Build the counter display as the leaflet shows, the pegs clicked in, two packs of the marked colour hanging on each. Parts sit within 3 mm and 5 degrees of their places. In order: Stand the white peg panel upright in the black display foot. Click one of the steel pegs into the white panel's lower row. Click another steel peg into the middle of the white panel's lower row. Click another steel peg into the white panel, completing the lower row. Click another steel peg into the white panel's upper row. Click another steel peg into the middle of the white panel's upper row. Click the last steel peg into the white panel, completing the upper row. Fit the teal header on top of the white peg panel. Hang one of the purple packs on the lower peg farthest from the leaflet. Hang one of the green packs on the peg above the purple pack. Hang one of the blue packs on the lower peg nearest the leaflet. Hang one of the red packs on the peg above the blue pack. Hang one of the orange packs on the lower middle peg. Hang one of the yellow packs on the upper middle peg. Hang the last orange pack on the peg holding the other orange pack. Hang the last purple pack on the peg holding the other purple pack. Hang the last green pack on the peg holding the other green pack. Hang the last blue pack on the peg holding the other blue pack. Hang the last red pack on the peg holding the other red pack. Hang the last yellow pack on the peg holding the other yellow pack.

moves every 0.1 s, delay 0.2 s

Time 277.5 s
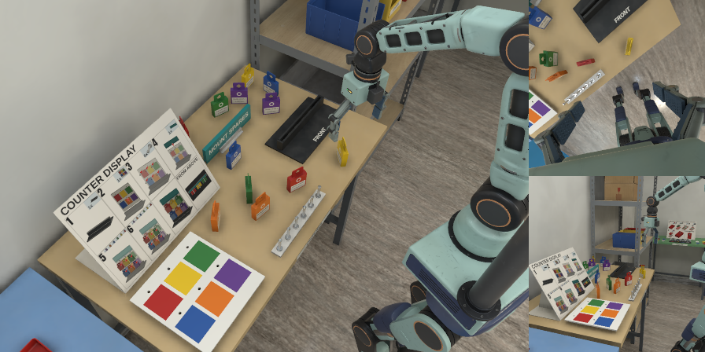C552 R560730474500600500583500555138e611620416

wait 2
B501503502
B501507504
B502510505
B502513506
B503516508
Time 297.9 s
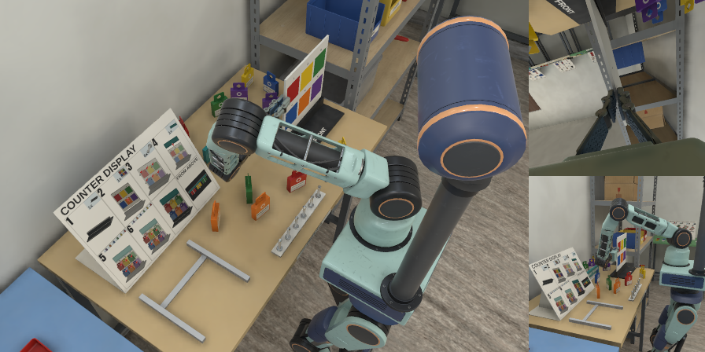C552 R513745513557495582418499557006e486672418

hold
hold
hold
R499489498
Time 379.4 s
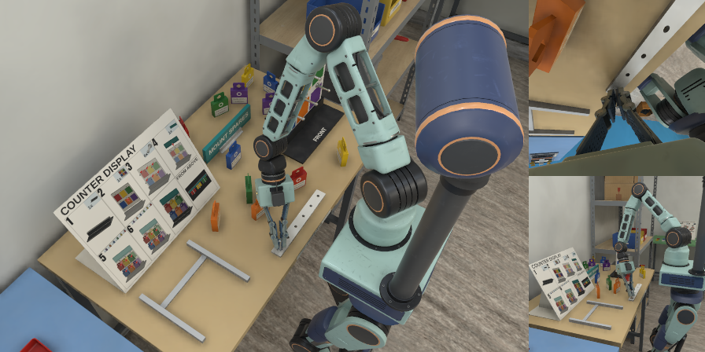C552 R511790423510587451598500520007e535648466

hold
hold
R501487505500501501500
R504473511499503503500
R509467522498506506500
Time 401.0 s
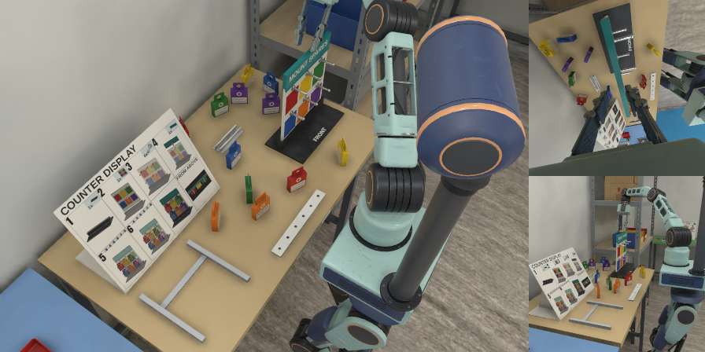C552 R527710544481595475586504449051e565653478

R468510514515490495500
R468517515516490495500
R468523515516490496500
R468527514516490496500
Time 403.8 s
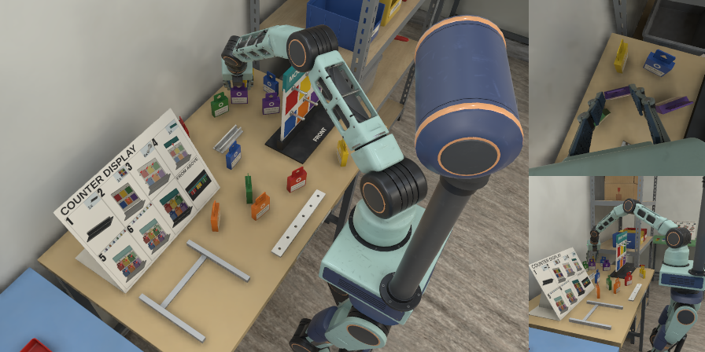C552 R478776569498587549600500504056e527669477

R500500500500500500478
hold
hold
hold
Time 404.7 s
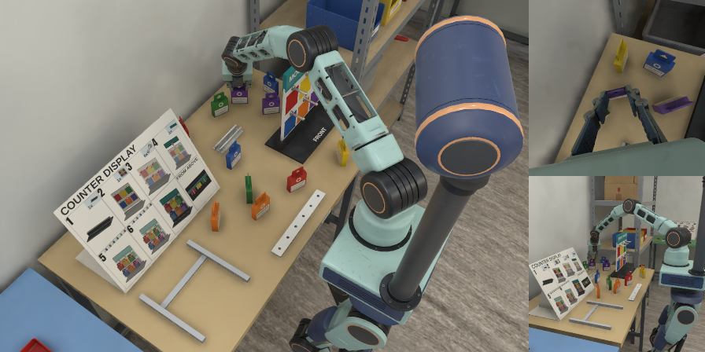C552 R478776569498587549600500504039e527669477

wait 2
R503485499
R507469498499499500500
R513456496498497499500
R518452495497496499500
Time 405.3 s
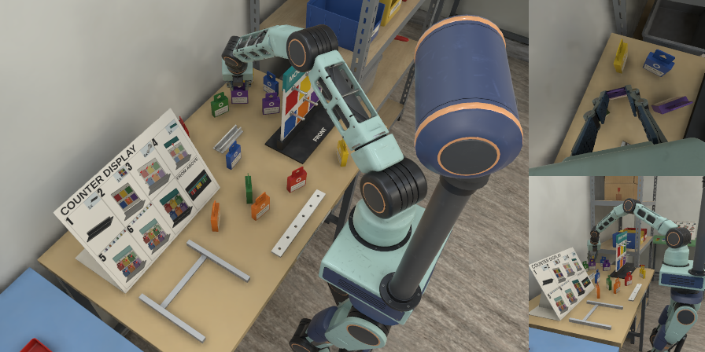C552 R479771569498587550600500504039e529665475

R521450493497495500500
R522450492497495500500
R522451493497495499500e531474490
R522450493496495499500
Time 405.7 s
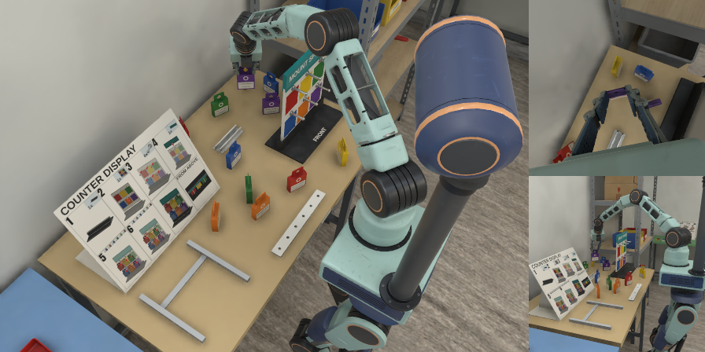C552 R487751566496588547599500510039e541650471

R522452493496495499500
R522451493497495499500
R521451493497495500500
R523451493497495500500
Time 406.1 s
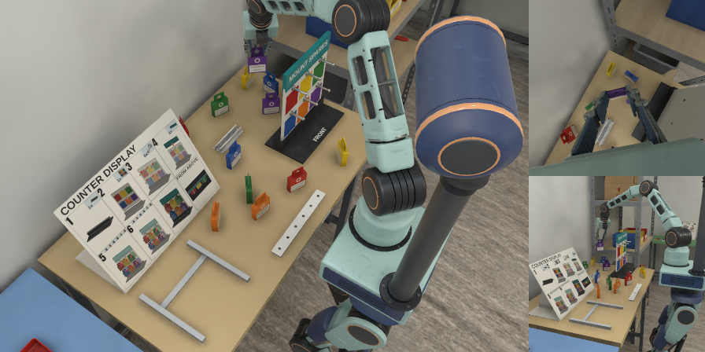C552 R497730563493590542598499518039e553641465

R526453492497494499500
R529455491497493499500
R533459490497493500500
R538463489497492500500
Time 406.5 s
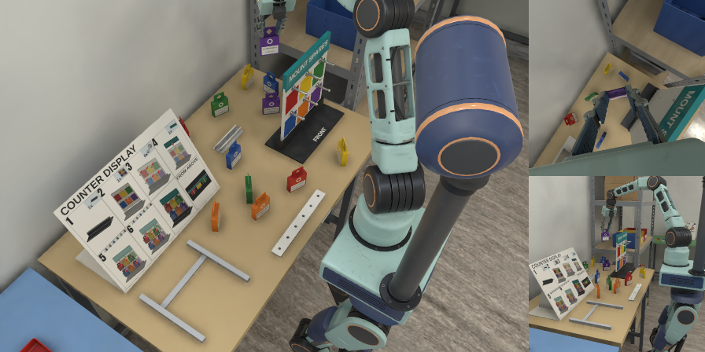C552 R507709559491592538596499526039e561634458

R542468487498490499500
R545474486499489499500e526488480
R549482485499489500500
R551490484498489500500
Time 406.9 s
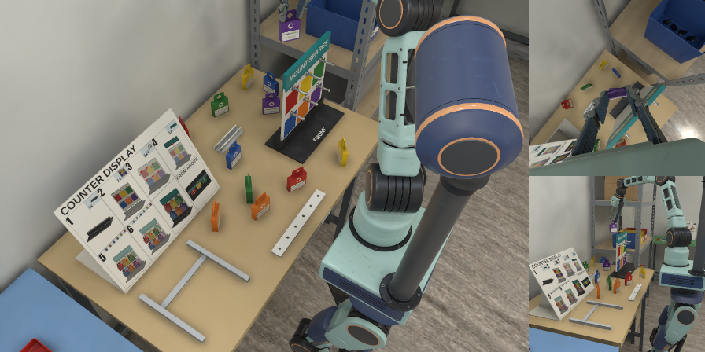C552 R524694554487593534592499539039e571628449

R551499484499488500500
R549508485500488500500
R545520487501488500500
R539532488501488501500
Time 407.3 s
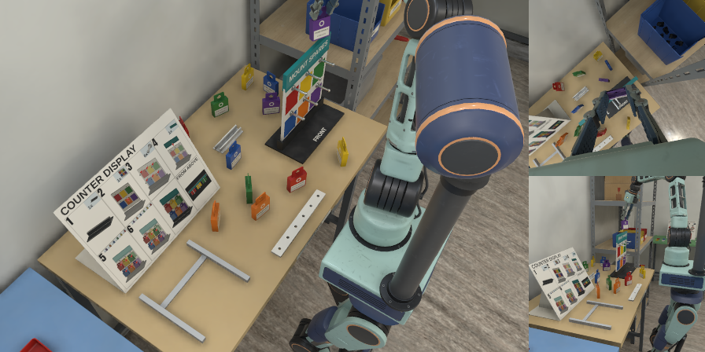C552 R543691548482593531585499553039e578625442

R528542491501490501500
R520549494501491501500
R511552497502492502500
R507555498502493502500e522510513
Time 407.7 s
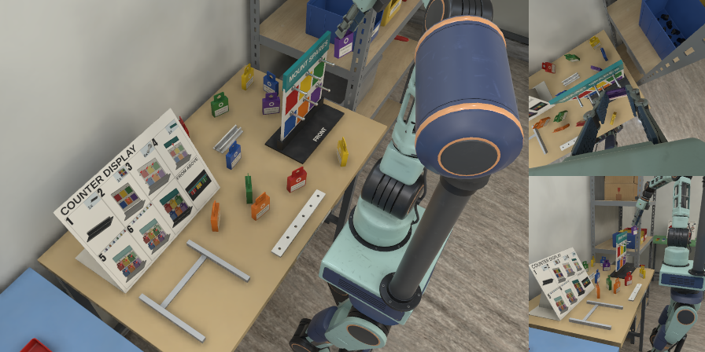C552 R561706542474592529574500568039e587624438

R504554498502494502500
R503554499502495502500
R503554499502495502500
R503553499502494502500
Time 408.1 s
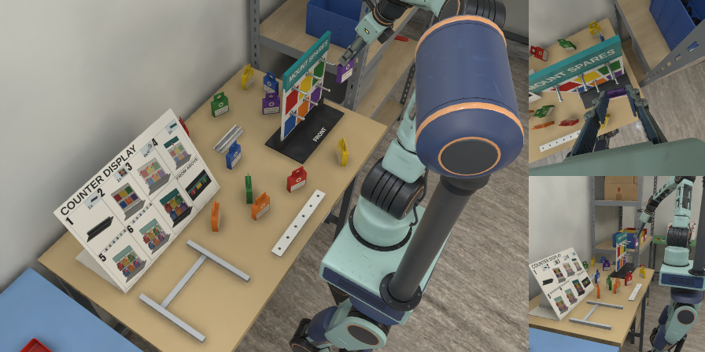C552 R563730542468590528566500575039e596630445

R503552499502494502500
R501548500503495502500
R497539502502496501500
R494526504501498500500
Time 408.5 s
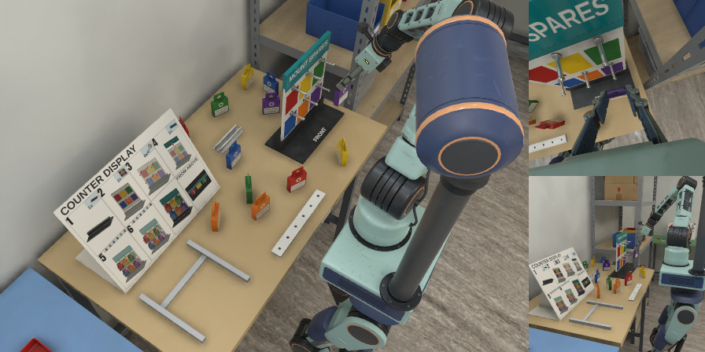C552 R565753542462588527559500581039e607641455

R495513504
hold
hold
hold
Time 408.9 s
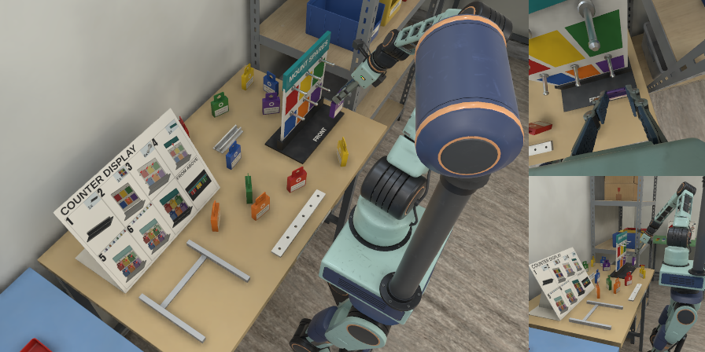C552 R563763543461588527556499583039e608645459

hold
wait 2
R492499505
R485498510501500501500
R482499512
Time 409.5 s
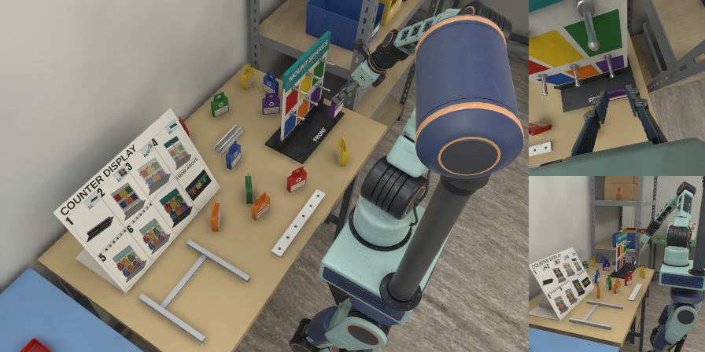C552 R562763544461588528557499582039e608645460

R485499511
R487499509
R489499508
R489499508
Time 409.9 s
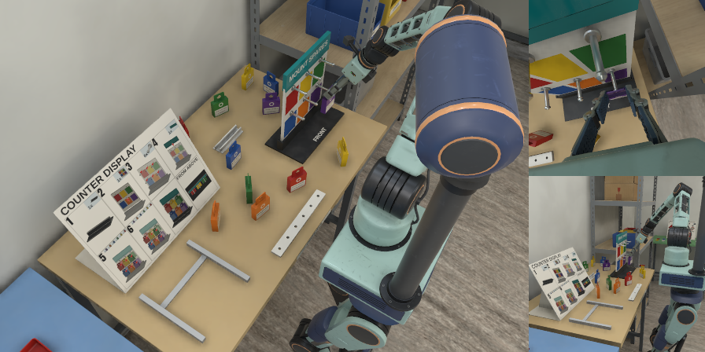C552 R555762548460587528556499583039e604646464

R489500507
R490501507
R492502506
R496502503
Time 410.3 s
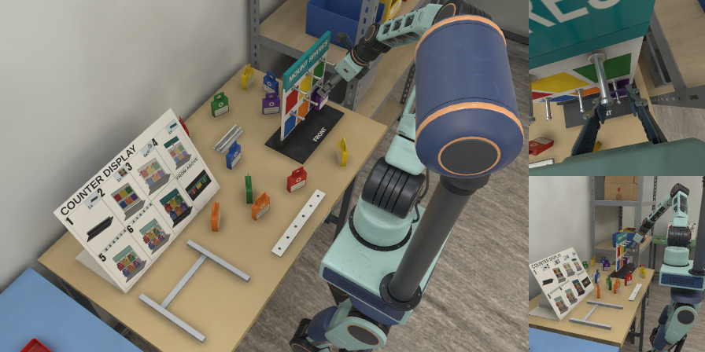C552 R551762551460587528556499583039e601647466

hold
hold
hold
hold
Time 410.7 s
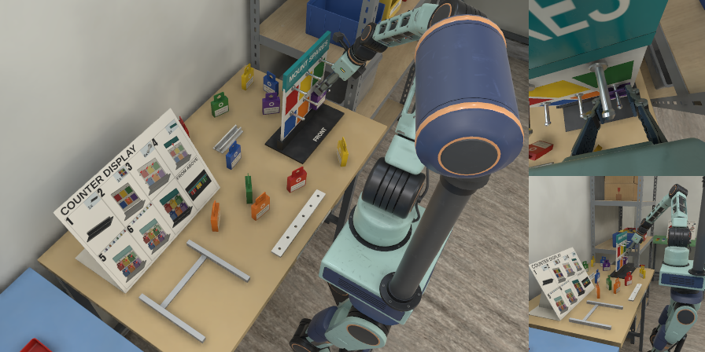C552 R549763553460587528557499582039e600648467

R500500500500499500514
R500500500500499500513
hold
hold
hold
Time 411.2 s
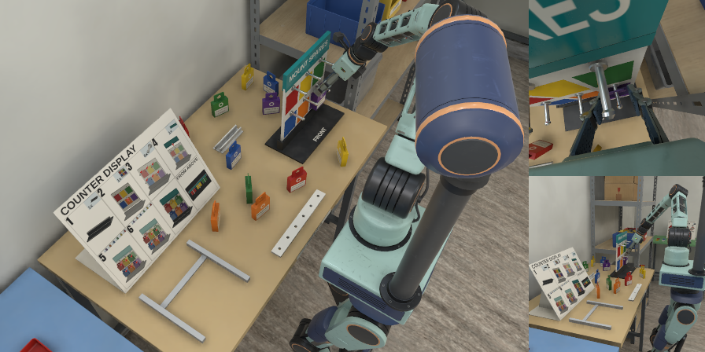C552 R549763553460587528556499583052e600648467

hold
R512496492
R523492482500500499500
R529489473499497497500
R526490468497493495504
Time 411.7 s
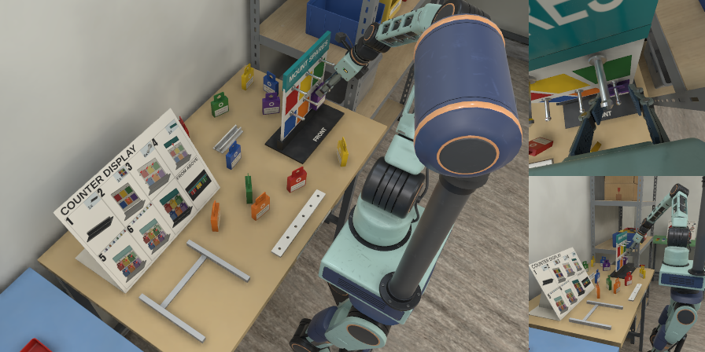C552 R554761549461588528556499583052e603646464

R520493465496490492500
R511496463495487490500
R497499458495486490500
R484503455495486491500
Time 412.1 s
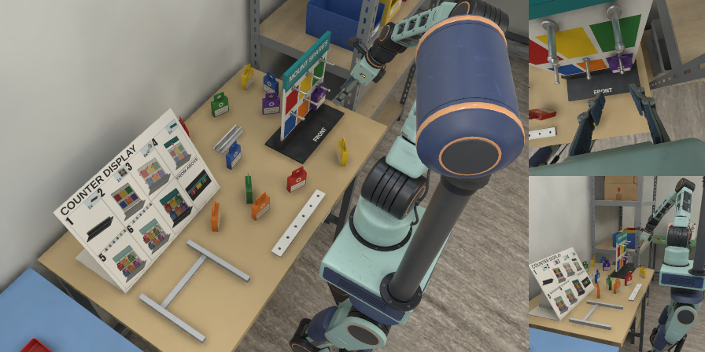C552 R563758534467592519544497590056e602638455

R473506455496487493500
R466507458497488495500
R463508461498489496500e481492495
R461508463499490497500
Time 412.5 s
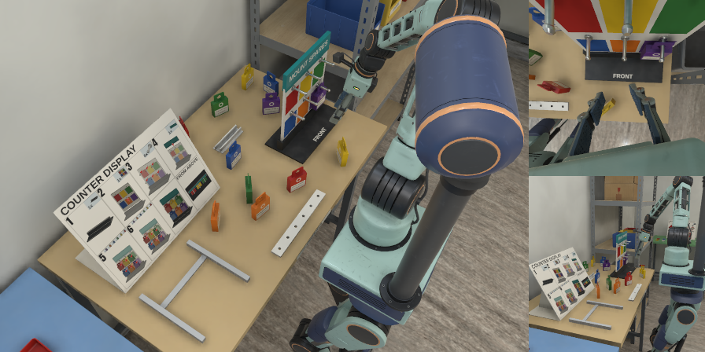C552 R553760515475596509526498597056e593632450

R460507465499492498500
R459506465499493499500
R458505466499493500500
R457504466499493500500
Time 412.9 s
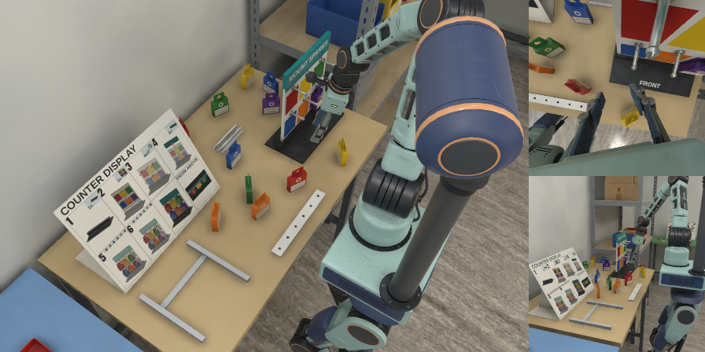C552 R536763500478597505513498599056e583629448

R457503467499494500500
R457502468499495501500
R456501469499495502500
R456501469499495502500
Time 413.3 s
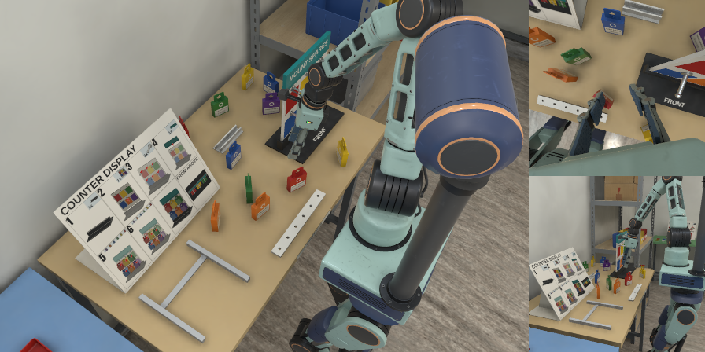C552 R520764487478597503505498600056e575627448

R457501469499495501500
R458501471499495501500
R467500478500496502500
R476500484
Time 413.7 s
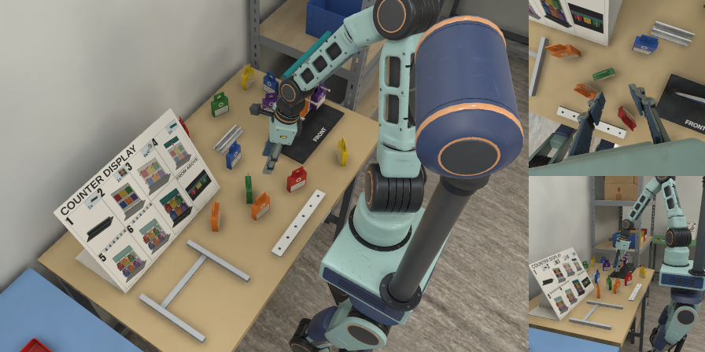C552 R499765472476597500497499600056e562627447

R488500491
hold
hold
hold
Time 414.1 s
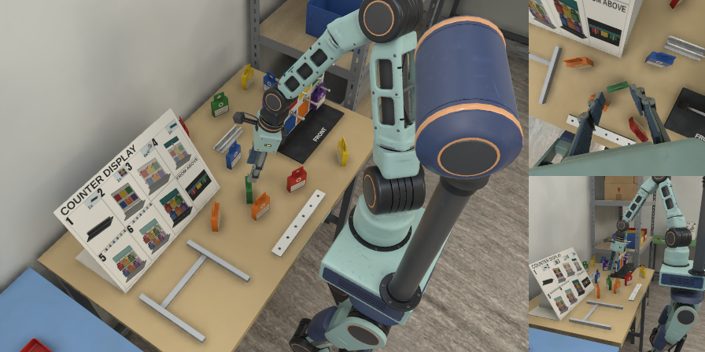C552 R492765468475597500495499600056e557627446

R499510500499498500500
R498519500
R497522501500498501500
R497519500
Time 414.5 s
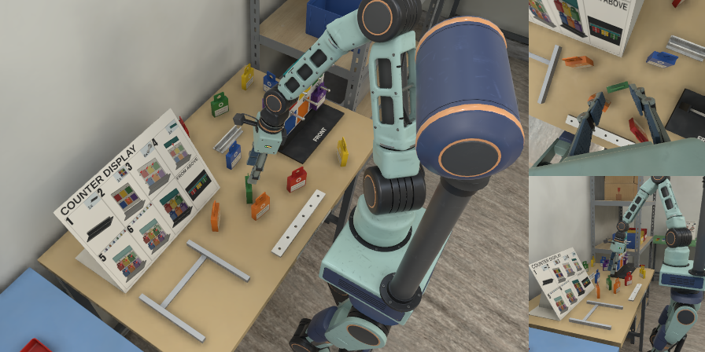C552 R492769468475597498493500600056e556629450

R499516499500499500500
R499514500
R499508501
hold
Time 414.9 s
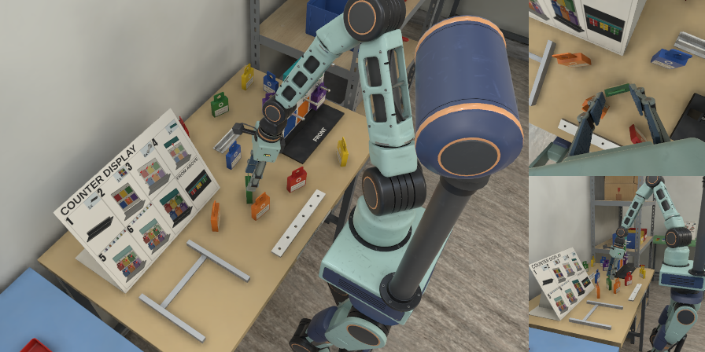C552 R491776468474597498492500600056e552633454

R500499500501500500500
R500500500501500500478
R500500500
hold
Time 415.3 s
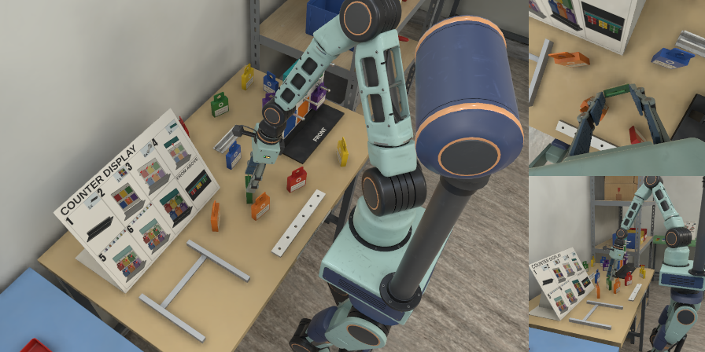C552 R491777468474597499492499600056e550634455

hold
hold
hold
R500500500500500500492
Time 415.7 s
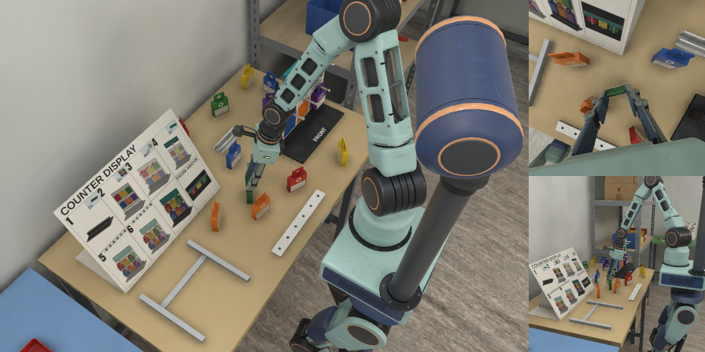C552 R491777468474597499492499600039e550633455

hold
hold
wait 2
R507490506500502499500
R516480513500504498500
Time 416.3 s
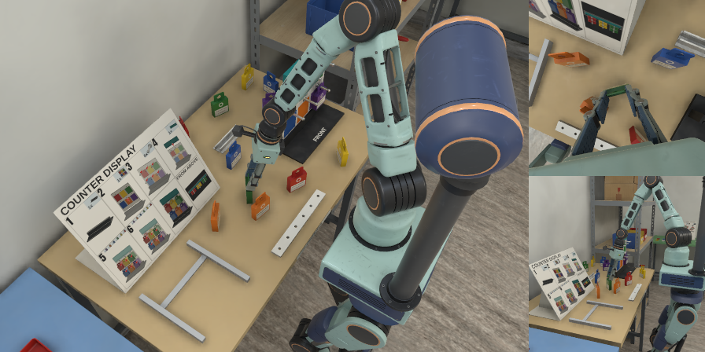C552 R491777468474597499492499600039e550633455

R527481522499507497500
R536487530499509496500
R540491534499510496500
R541492534500511495500
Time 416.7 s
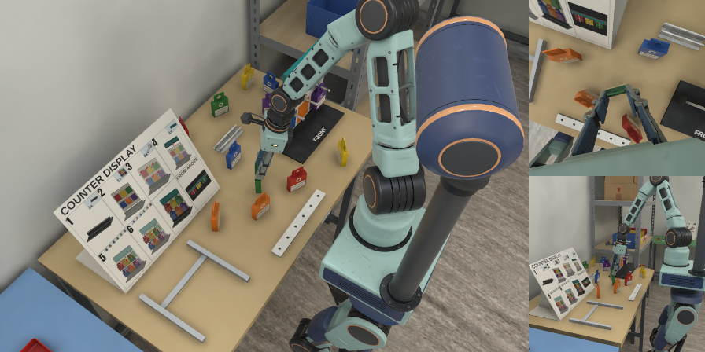C552 R502770477478598501501500600039e560629451

R541490534500513495500
R538486533500513495500
R537479530500515496500
R534473529500517498500
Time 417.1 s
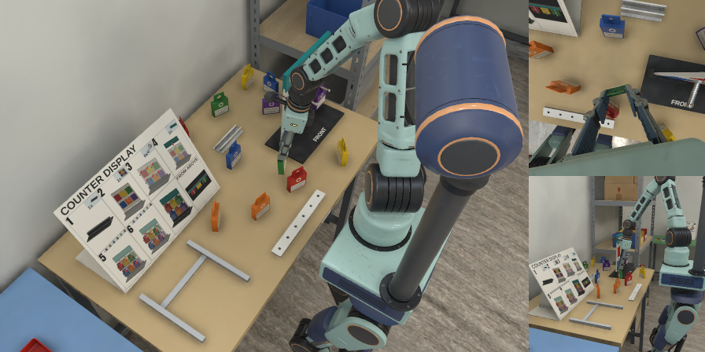C552 R517766490484599503517500599039e565628450

R531471529500516499500
R530472530500513500500e513495489
R531475534501510501500e515498495
R532479536502508502500
